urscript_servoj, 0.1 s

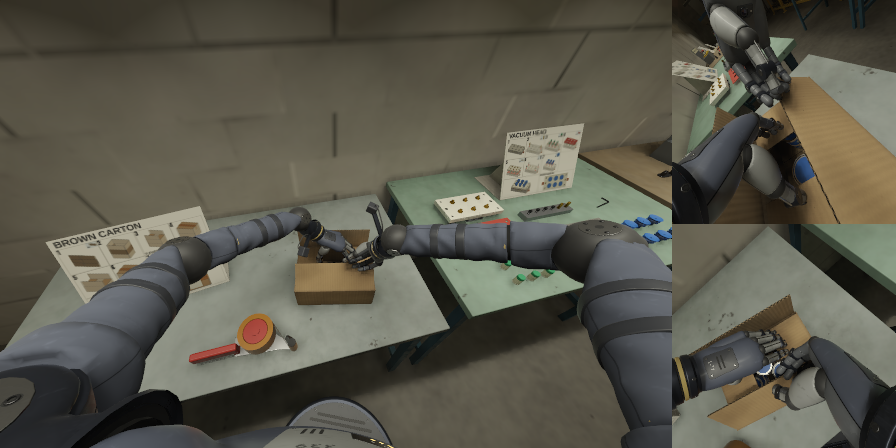R joints 81 21 -115 89 65 -37 136, 539 36 971, -13 76 -64, 66 -42 -62, 15, tips 15 32 124, 21 62 126, 5 60 124, -12 60 121, -28 65 109. L joints 57 25 -81 58 102 -48 -65, 581 89 891, 0 0 -100, -16 99 0, 96, tips 15 9 123, 22 -106 124, 4 -106 125, -13 -107 122, -28 -104 102. Torso joints 860. Base. Head 9 47. Camera 128 13 1572, 67 11 -73, 16 -99 0
servoj([1.4126, 0.3682, -2.0045, 1.5457, 1.1343, -0.6517, 2.3783]) # right
rq_move(216) # right
set_thumb([0.015, 0.032, 0.124]) # right
set_index([0.021, 0.062, 0.126]) # right
set_middle([0.005, 0.060, 0.124]) # right
set_ring([-0.012, 0.060, 0.121]) # right
set_little([-0.028, 0.065, 0.109]) # right
servoj([0.9972, 0.4320, -1.4066, 1.0124, 1.7829, -0.8438, -1.1273]) # left
rq_move(0) # left
set_thumb([0.015, 0.009, 0.123]) # left
set_index([0.022, -0.106, 0.124]) # left
set_middle([0.004, -0.106, 0.125]) # left
set_ring([-0.013, -0.107, 0.122]) # left
set_little([-0.028, -0.104, 0.102]) # left
set_torso([0.860])
set_base([0.000, 0.000, 0.0000])
set_head([0.1581, 0.8205])

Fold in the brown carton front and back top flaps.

servoj([1.3758, 0.3467, -2.0073, 1.4836, 1.1527, -0.6261, 2.3421]) # right
rq_move(208) # right
set_thumb([0.015, 0.031, 0.124]) # right
set_index([0.021, 0.063, 0.125]) # right
set_middle([0.003, 0.067, 0.127]) # right
set_ring([-0.012, 0.068, 0.123]) # right
servoj([1.0399, 0.4714, -1.4036, 1.0897, 1.7631, -0.8764, -1.0556]) # left
set_thumb([0.016, 0.008, 0.123]) # left
set_middle([0.004, -0.105, 0.126]) # left
set_little([-0.028, -0.103, 0.102]) # left
set_base([0.000, 0.000, 0.0001])
